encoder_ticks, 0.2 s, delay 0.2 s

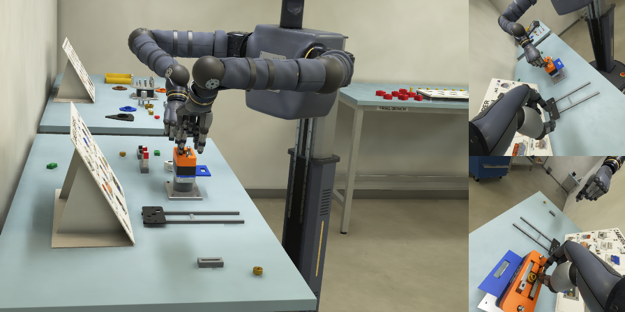R joints 90 34 -103 118 64 -46 31, 442 4 992, 3 -2 -100, 45 89 0, 2, tips 16 35 124, 16 59 125, 6 46 63, -10 43 56, -22 42 51. L joints 95 43 -95 56 130 -95 -95, 580 293 1087, 0 0 -100, 35 94 0, 9, tips 15 -29 124, 15 -64 125, 6 -43 74, -10 -40 66, -22 -39 60. Torso joints 754. Base. Camera 1465 1550 1490, -60 -76 -27, -79 60 8
3076,2434,874,3393,2772,1525,2401,2,16,35,124,16,59,125,6,46,63,-10,43,56,-22,42,51,3129,2538,971,2688,3532,965,968,9,15,-29,124,15,-64,125,6,-43,74,-10,-40,66,-22,-39,60,754,0,0,2048

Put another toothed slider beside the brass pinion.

3071,2431,873,3391,2765,1525,2404,0,17,43,122,17,51,123,6,45,63,-10,43,56,-21,41,51,3129,2537,971,2687,3532,965,967,10,15,-30,124,15,-64,125,6,-44,74,-10,-40,66,-21,-39,60,754,0,0,2048
